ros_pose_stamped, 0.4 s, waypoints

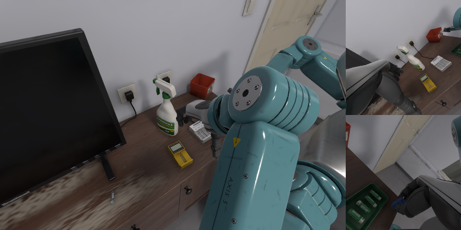R 408 -31 85, 0 0 -100, 5 -100 0, 13, tips 15 31 124, 21 58 125, 4 59 125. L 354 351 291, 0 0 -100, -100 0 0, 96, tips 15 12 123, 21 -106 124, 4 -106 125. Camera 200 532 610, 57 -39 -73, -56 -83 0
right_pose: {position: {x: 0.4084, y: -0.0311, z: 0.0854}, orientation: {x: -1.000, y: -0.026, z: 0.000, w: 0.001}}
right_gripper: {position: 0.0125}
right_thumb: {thumb_x: 0.0148, thumb_y: 0.0310, thumb_z: 0.1241}
right_index: {index_x: 0.0208, index_y: 0.0582, index_z: 0.1251}
right_middle: {middle_x: 0.0038, middle_y: 0.0588, middle_z: 0.1246}
left_pose: {position: {x: 0.3535, y: 0.3506, z: 0.2914}, orientation: {x: -0.707, y: 0.707, z: 0.000, w: 0.000}}
left_gripper: {position: 0.0960}
left_thumb: {thumb_x: 0.0152, thumb_y: 0.0120, thumb_z: 0.1231}
left_index: {index_x: 0.0212, index_y: -0.1057, index_z: 0.1242}
left_middle: {middle_x: 0.0041, middle_y: -0.1062, middle_z: 0.1253}

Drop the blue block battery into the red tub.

right_pose: {position: {x: 0.5379, y: -0.0302, z: 0.1246}, orientation: {x: -0.963, y: -0.268, z: -0.001, w: 0.001}}
right_gripper: {position: 0.0000}
right_thumb: {thumb_x: 0.0161, thumb_y: 0.0467, thumb_z: 0.1190}
right_index: {index_x: 0.0201, index_y: 0.0492, index_z: 0.1220}
right_middle: {middle_x: 0.0041, middle_y: 0.0542, middle_z: 0.1224}
left_pose: {position: {x: 0.3534, y: 0.3506, z: 0.2912}, orientation: {x: -0.707, y: 0.707, z: 0.000, w: 0.000}}
